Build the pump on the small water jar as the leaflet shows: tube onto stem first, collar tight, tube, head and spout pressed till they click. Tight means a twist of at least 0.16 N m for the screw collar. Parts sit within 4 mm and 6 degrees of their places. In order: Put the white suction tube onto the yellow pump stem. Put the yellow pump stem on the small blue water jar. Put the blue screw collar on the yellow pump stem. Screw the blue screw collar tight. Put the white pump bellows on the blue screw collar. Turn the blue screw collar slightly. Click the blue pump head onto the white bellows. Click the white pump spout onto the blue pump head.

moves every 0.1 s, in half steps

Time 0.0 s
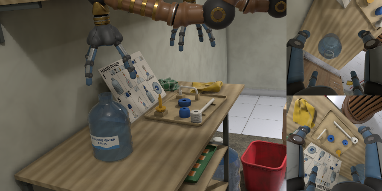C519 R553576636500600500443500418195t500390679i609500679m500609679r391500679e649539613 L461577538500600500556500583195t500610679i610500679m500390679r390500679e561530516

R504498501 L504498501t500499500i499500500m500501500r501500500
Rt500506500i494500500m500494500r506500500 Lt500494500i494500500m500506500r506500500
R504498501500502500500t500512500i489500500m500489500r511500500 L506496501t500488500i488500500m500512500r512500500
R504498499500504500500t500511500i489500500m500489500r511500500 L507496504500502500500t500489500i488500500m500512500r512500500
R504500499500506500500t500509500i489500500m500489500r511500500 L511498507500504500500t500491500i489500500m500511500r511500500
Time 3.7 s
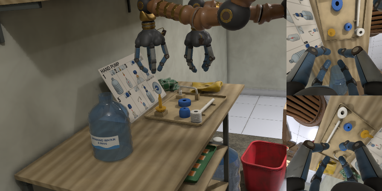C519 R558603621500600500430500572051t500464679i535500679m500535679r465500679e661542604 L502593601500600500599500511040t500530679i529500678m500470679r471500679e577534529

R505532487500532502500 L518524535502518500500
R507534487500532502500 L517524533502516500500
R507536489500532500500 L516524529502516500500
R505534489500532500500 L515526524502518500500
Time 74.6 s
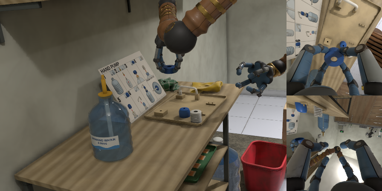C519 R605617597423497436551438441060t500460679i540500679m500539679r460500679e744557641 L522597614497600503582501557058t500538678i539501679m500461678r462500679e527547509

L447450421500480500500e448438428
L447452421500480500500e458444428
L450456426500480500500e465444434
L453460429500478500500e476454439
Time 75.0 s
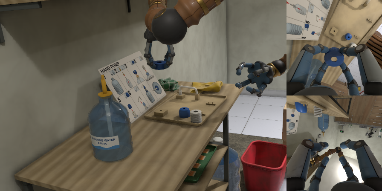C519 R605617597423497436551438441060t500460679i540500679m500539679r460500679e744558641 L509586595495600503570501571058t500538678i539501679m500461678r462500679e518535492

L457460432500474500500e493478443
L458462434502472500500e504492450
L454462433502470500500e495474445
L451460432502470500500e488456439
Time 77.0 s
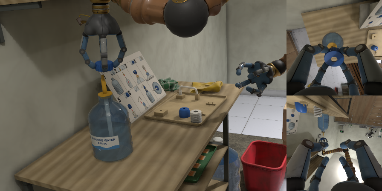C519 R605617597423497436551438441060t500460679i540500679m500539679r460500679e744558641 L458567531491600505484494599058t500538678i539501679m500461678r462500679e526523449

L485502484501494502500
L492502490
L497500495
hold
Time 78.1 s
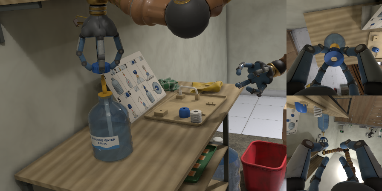C519 R605617597423497436551438441060t500460679i540500679m500539679r460500679e744558641 L456567529490599505482493598058t500538678i539501679m500461678r462500679e527524448

L504496501
hold
L502498500
L502500500
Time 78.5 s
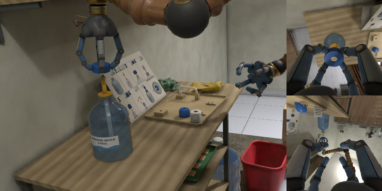C519 R605617597423497436551438441060t500460679i540500679m500539679r460500679e744558641 L456567529490599505482493598058t500538678i539501679m500461678r462500679e527523448

L502504500
L502510500
L502514500
L502518500498498500500
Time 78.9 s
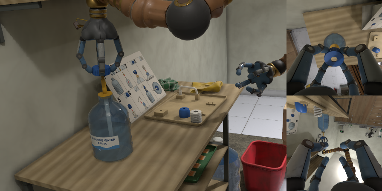C519 R605617597423497436551438441060t500460679i540500679m500539679r460500679e744558641 L456570529491599505482494598058t500538678i539501679m500461678r462500679e527525448

L502522500e501506504
L504524501500500500500e501506502
L504524499e503508503
L504524499500500498500
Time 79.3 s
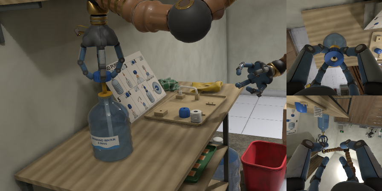C519 R605617597423497436551438441060t500460679i540500679m500539679r460500679e744558641 L456576529491600504482494598058t500538678i539501679m500461678r462500679e528526449

L502524500499500498500t500486494i477500491m500521491r522500491
L501524502497500497500
L503524503497500495500
L504524501497500495500
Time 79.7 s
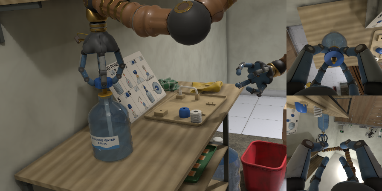C519 R605617597423497436551438441060t500460679i540500679m500539679r460500679e744558641 L456583530495600502481497598058t500538678i539501679m500461678r462500679e528528451

L504522499497500495500
L504518501497500495500
L502516500497500495500e489494512
L502510500
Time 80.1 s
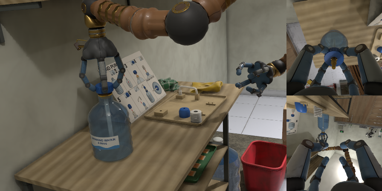C519 R605617597423497436551438441060t500460679i540500679m500539679r460500679e744558641 L456587529499600500481500598058t500538678i539501679m500461678r462500679e527529453

L502504500499500498500
hold
hold
L502500499
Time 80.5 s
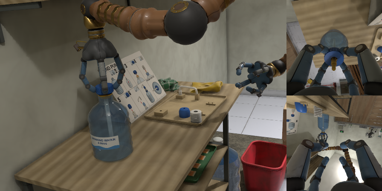C519 R605617597423497436551438441060t500460679i540500679m500539679r460500679e744558641 L456588530500600500481500598058t500538678i539501679m500461678r462500679e526529454

L503504497
L502506499
L502506500
L502506500
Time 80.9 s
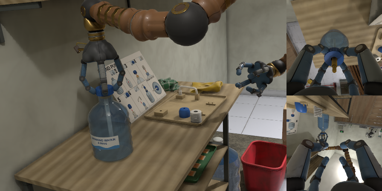C519 R605617597423497436551438441060t500460679i540500679m500539679r460500679e744558641 L456590529500600500482500598058t500538678i539501679m500461678r462500679e527529454

L502506500
L502506500
L502506500
hold
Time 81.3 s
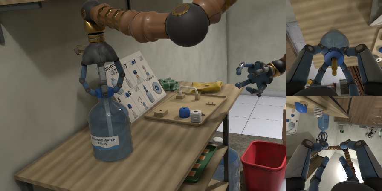C519 R605617597423497436551438441060t500460679i540500679m500539679r460500679e744558641 L456591529500600500481500598058t500538678i539501679m500461678r462500679e527530454

L504500501
hold
L502498499
L502498499
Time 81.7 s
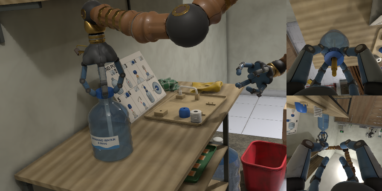C519 R605617597423497436551438441060t500460679i540500679m500539679r460500679e744558641 L456592529500600500481500598058t500538678i539501679m500461678r462500679e527530454

hold
hold
L504500499
L504502499
L504504501
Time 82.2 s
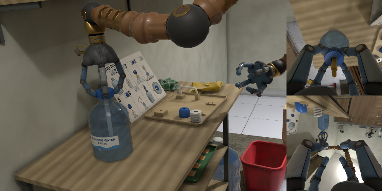C519 R605617597423497436551438441060t500460679i540500679m500539679r460500679e744558641 L456592529500600500481500598058t500538678i539501679m500461678r462500679e528531454

L504504501
L504502499
L504504499
hold
hold
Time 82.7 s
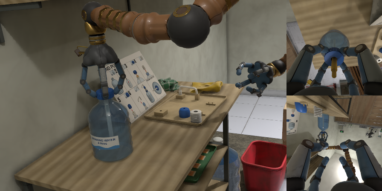C519 R605617597423497436551438441060t500460679i540500679m500539679r460500679e744558641 L456593529500600500481500598058t500538678i539501679m500461678r462500679e528531454

L504504501500512500500
L504504501500526500500e495488497
L504504501500546500500
L504504501500564500500r521501492
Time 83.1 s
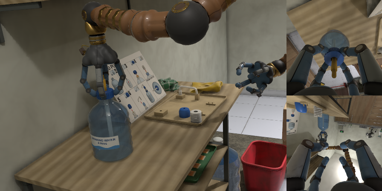C519 R605617597423497436551438441060t500460679i540500679m500539679r460500679e744558641 L456593529500600500502500600058t500538678i539501679m500461678r462500679e527529453

L504504499500570500500e490476491
L504504499500570500500
L504504501500570498500e489476493
L504504501500572498500
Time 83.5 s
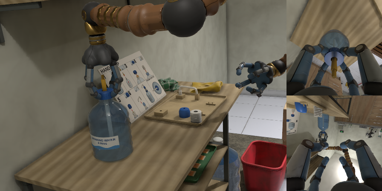C519 R605617597423497436551438441060t500460679i540500679m500539679r460500679e744558641 L456593529500600500559500581058t500538678i539500679m500461678r461500679e525523451

L504504501500572500500
L504504501500570500500e491476494
L504504501500570500500
L504504501500570500500
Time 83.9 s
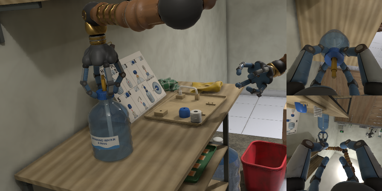C519 R605617597423497436551438441060t500460679i540500679m500539679r460500679e744558641 L456593529499600499592501539058t500538678i539500679m499461678r461500679e523518449

L504504501502570499500e493480496
L504504501500566498500
L504504501500542500500
hold
